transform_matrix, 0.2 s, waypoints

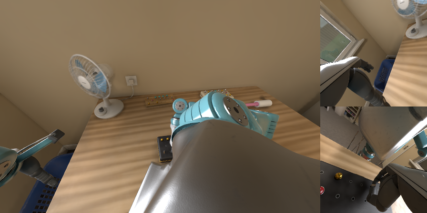R 147 -335 52, -1 6 -100, -11 99 6, 1, tips 17 35 106, 18 57 108, 7 45 63. L 471 -42 225, 0 0 -100, -100 0 0, 96, tips 15 12 123, 21 -106 124, 4 -106 125. Base. Head -68 42. Camera 123 -77 561, 28 -69 -67, -93 -38 0
right matrix: -0.994 -0.105 -0.011 0.147 -0.106 0.992 0.063 -0.335 0.004 0.063 -0.998 0.052; gripper: 0.001; thumb: 0.017 0.035 0.106; index: 0.018 0.057 0.108; middle: 0.007 0.045 0.063
left matrix: 0.001 -1.000 -0.003 0.471 -1.000 -0.001 0.000 -0.042 0.000 0.003 -1.000 0.225; gripper: 0.096; thumb: 0.015 0.012 0.123; index: 0.021 -0.106 0.124; middle: 0.004 -0.106 0.125
base: 0.000 0.000 0.000
head: -1.182 0.730

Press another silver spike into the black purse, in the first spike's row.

right matrix: -0.994 -0.105 -0.010 0.146 -0.106 0.992 0.063 -0.335 0.004 0.064 -0.998 0.049; gripper: 0.000; thumb: 0.018 0.041 0.104; index: 0.019 0.052 0.105
left matrix: 0.001 -1.000 -0.005 0.471 -1.000 -0.001 0.001 -0.043 -0.001 0.005 -1.000 0.225
head: -1.180 0.731
